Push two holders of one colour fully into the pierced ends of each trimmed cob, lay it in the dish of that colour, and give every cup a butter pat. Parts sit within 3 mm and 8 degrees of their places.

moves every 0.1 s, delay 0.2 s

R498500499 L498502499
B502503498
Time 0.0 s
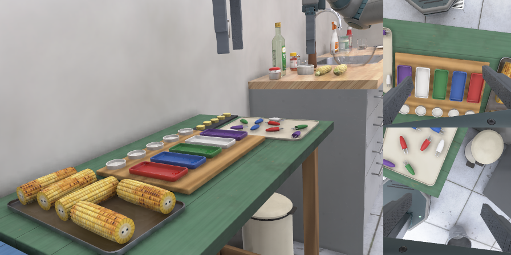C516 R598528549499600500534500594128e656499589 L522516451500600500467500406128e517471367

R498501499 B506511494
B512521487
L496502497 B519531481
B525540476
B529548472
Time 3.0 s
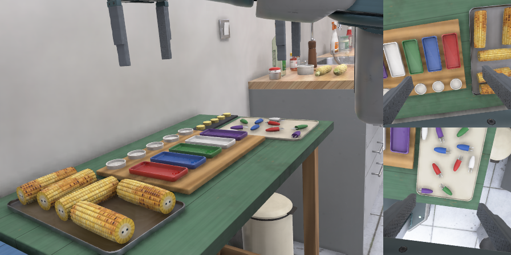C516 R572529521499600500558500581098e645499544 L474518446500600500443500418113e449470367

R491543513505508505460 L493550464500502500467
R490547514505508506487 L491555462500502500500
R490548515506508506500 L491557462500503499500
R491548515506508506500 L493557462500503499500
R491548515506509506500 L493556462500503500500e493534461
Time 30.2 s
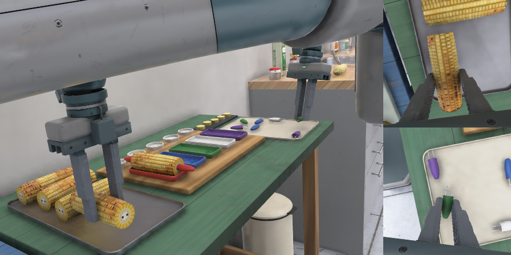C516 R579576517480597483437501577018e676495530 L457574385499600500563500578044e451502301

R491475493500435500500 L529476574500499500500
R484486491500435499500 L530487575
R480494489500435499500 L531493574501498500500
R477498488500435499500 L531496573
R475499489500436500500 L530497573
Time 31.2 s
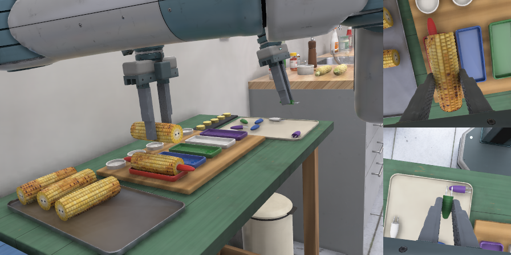C516 R566562509523597488450501413018e631494546 L477560447500600498560501580044e447497368

R472498493500436501500 L531503573
R471498492500436501500 L531502573502498501500
R469498491500436500500e461497498 L530502572
R468499490500436500500e466496497 L529502570
R467498490500436500500e473496497 L527501567501499501500
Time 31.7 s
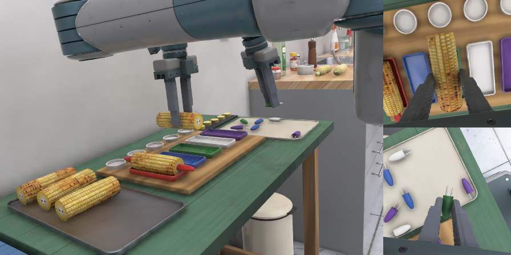C516 R555562506523597512544501410018e609490546 L489562480500600498558501581044e461497400

R468499489500436500500e482498498 L521501554
R468498488500435501500e489498498 L515500539502499501500
R467498488500435501500e494500498 L507500521
R464498487500436501500e498499499
R461498490500437500500 L498499500501500500500
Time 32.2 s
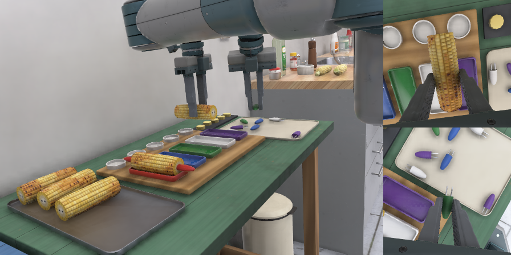C516 R541562503503597526599501487018e597488545 L500564508499600498557502582044e483497424

R460498494500440500500
R467498497500452501500
R477499498500467501500
R487499498501482501500
R493499498501491501500
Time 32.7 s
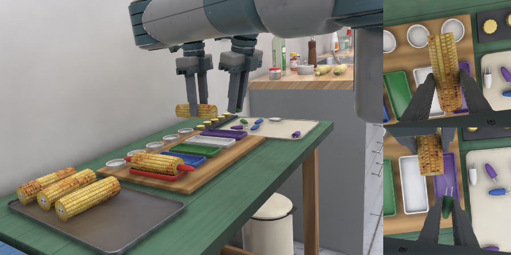C516 R525561499482597517571501570018e597488545 L500564510499600500557501582044e485497426

hold
R500499498500498500500
hold
hold
hold
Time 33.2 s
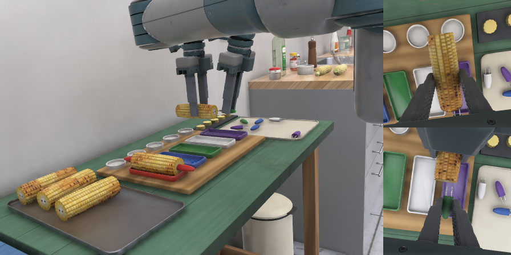C516 R521561499478596514558501581018e597488545 L500564510499600499557501582044e485497426

hold
hold
R500498498
R499498498
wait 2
R500499498
hold
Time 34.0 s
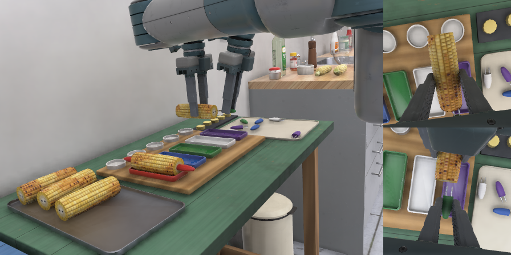C516 R521561499478596514558501582018e597488545 L500564510499600499557501582044e485497426

hold
R496498497
R492498496
R490499497
R492500500
R495502501
R498504501
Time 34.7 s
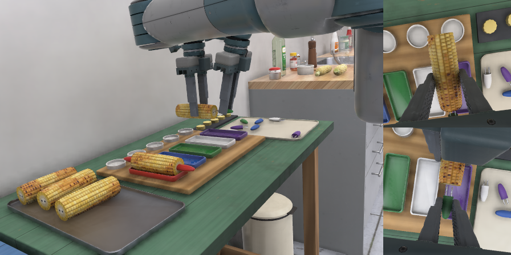C516 R518561498478597514558501582018e595488544 L500564510499600499557501582044e485497426

R498504501
R497503501
R492501504501500501500
R488499508502500502500e496499499
R486499510503500503500
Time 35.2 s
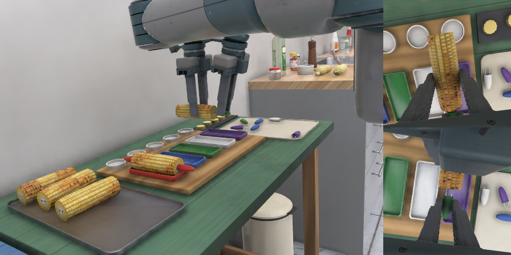C516 R517563499477596514558501582018e594489544 L500564510498600500557501582044e485497426

R488499509503500503500
R491499506
R495499503
R501498498500501500500
R506497495498501498500
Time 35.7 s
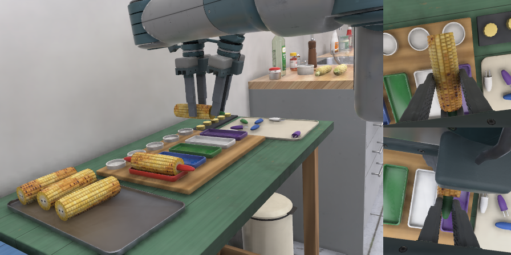C516 R513563502476596516557501582018e593489544 L499564510497600501556501583044e485496426

R507497494
hold
hold
hold
R501499497500500499515
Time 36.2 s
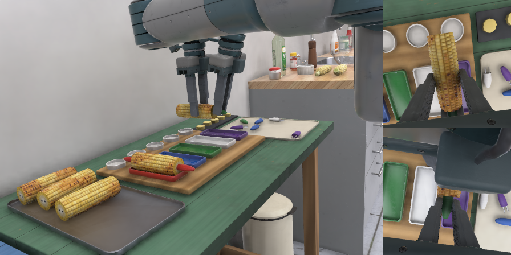C516 R515562501477596515558501581018e593488544 L500564510499600499557501582044e485496426

hold
hold
hold
R502499498
R507500495
R514501490
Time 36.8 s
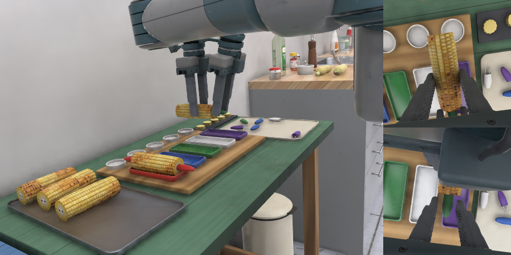C516 R515562500478596515558501581033e593488544 L500564510499600499557501582044e485496426

R523503487500501500500
R532506489500504500500
R538508506500511500500
R540510526500517500504e544506505 L500498499500501500500
R535512551500523500500 L500498500500506500500
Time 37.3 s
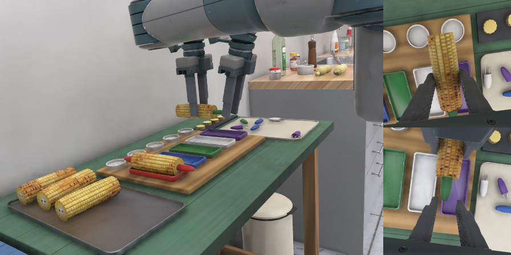C516 R522563497478596515559501581033e596489545 L500564510499600499557501582044e485496426

R527514568500526500497 L500499500500515500500
R520515579500528499500 L499499500500529500500
R515515582500528499500 L498499500500542500500
R513516580500527500500 L497498501500552500500
R513516574501526500500e517506499 L497498501501556500500
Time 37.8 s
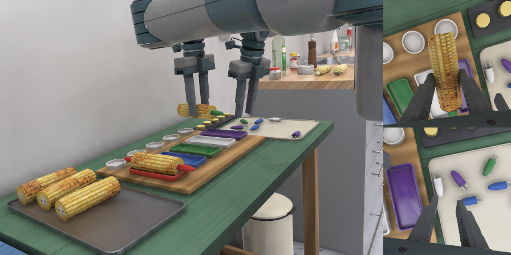C516 R535570523485597521584501554034e617493547 L500564510499600499574501567044e486496426

R512513559501520500500e509504499 L498498501501556500500
R507508542501514500500e504501500 L498498501501553500500
R503503522501508500500 L498497501500543500500
R501501509 L498498500500530500500
L499498499500517500500
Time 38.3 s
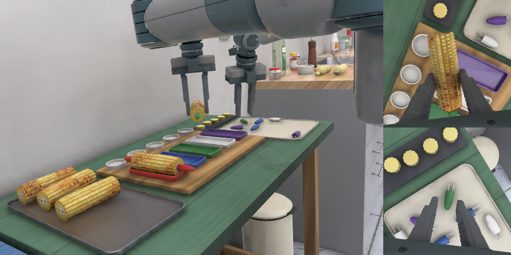C516 R539576551493597524597501525034e625495547 L498564512499600501600501492044e486496426

hold
hold
hold
hold
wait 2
L501498497
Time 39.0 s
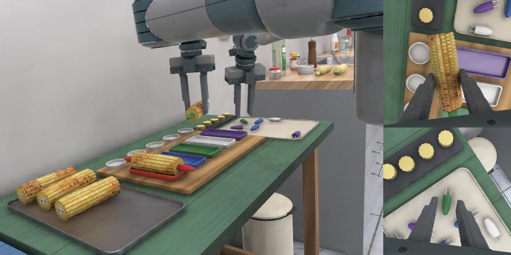C516 R539577552494597525597500523034e625495547 L498564512499600501596501472044e486496427

hold
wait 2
R500506498
R501513498501500501490
R501517498
R501516498500500500500
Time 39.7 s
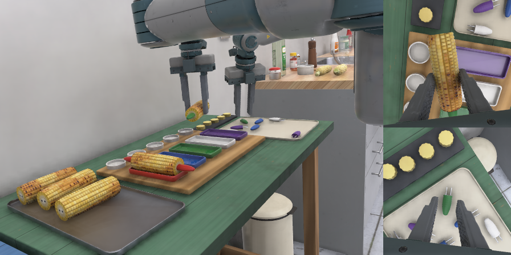C516 R539577552494597525597501523034e625495547 L498564512499600501596501472044e486496427

R500510499
R500506498
R500502498
R501500499500500500476
hold
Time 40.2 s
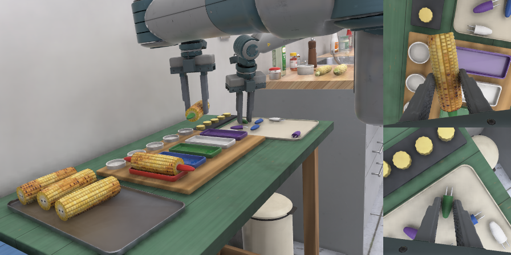C516 R539584552494597525597501523024e624498547 L498564512499600501596501472044e486496427

R500499499
hold
hold
R499491496 L500498499500508500500
R498482491500498500500 L499498499500518500500
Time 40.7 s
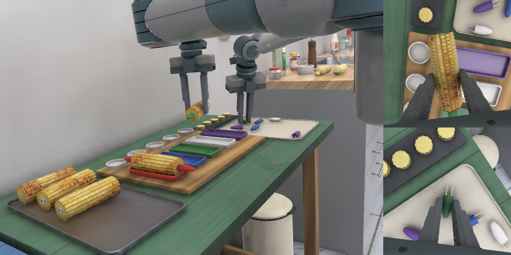C516 R539584552494597525597501522018e624498547 L498564512499600501596501472044e486496427

R494469477500492501500 L498498500500535500500
R490460460500485500500 L498498500501549500500
R484456442500478500500 L498498501501559500500
R480456430500474499500e476481502 L497498501500563500500e505500503
R478464425500472499500e467481501 L496498501500565500500
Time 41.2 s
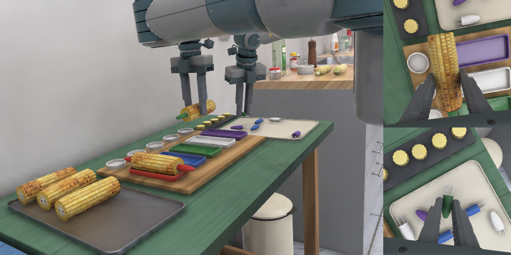C516 R537576546491597524595501530018e624495547 L497564512500600501580500440044e487496427

R477474424500472499500 L496498501500565500500
R474485428499472499500 L497498501500565500500
R470494432499473499500 L497499501500563501500
R472498447499477500500 L497499501500552501500
R479500463499484500500 L498498500500538500500
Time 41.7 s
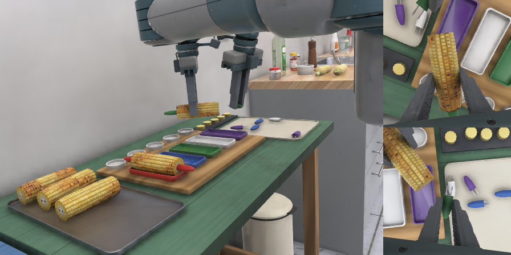C516 R528561512482597519573500569018e610488547 L496564513501600500486501401044e488495428

R489499479500491500500 L499498499500522500500
R495499488500495500500
L501498498
L501498498500501500500
R500499498 L500498498
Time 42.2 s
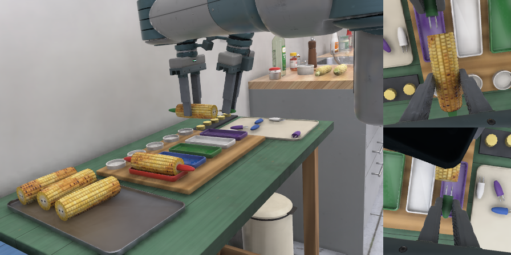C516 R521561499479597515558500581018e597488545 L495564514500600500444500417044e489495428

hold
hold
R496498498500500501500
R492498498
R491499499
R492500501
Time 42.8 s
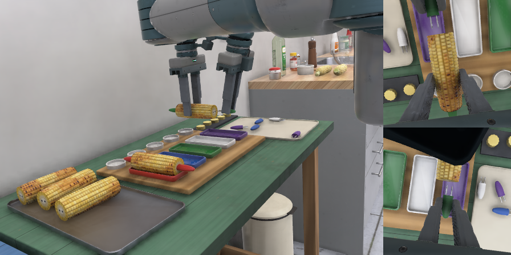C516 R521561499479597515558500582018e596488545 L495564514501600500444500417044e489495429

R495502502
R497503501
R498504501
R497504501
R492501504501500501500e496499499
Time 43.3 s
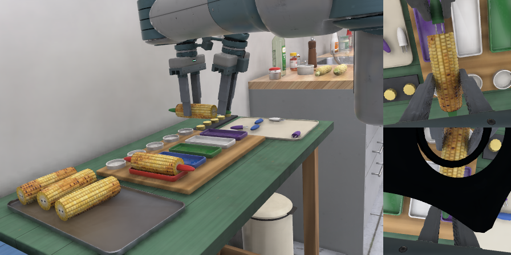C516 R518562499479597514558501582018e595489544 L494564514501600500444500417044e489495429

R488499507502500502500
R486498509502500503500
R487499508502500503500
R490499506
R495499503
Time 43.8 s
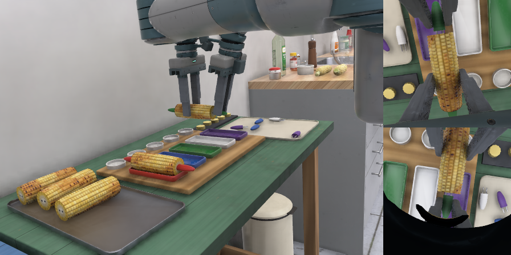C516 R514563501477596515557501582018e594488544 L494564514499600501444500417044e488495428

R501498498500501500500
R506497494499501498500
R507497494
R504498496499500498500
R502499497
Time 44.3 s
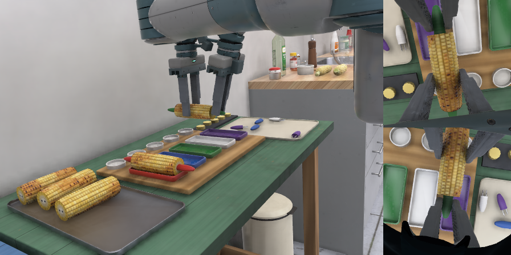C516 R514562502477596515557501582018e594488544 L494564514499600501444500417044e489495428

hold
hold
R501499497500500500515
hold
hold
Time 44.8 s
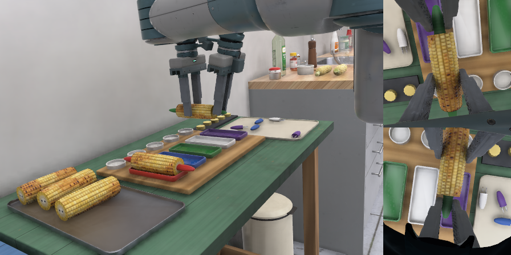C516 R515562501478597514558501582018e593488544 L495564514501600500443500418044e489495428

hold
R502499498
R507498494
R514498489
R524499484500504500500
R533501483500510500500
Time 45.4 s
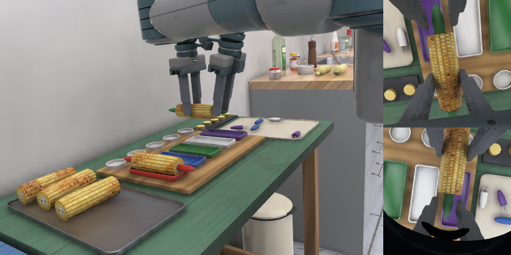C516 R516562501478597514558501582033e594488544 L495564514501600500444500417044e489495429

R543502490500524500500e513502502
R548503501500538500504e517502503 L500498496
R546505517500551499500e518503503 L499500488
R539507528500558499500 L497502476
R533508535500560499497 L493506457e457510466
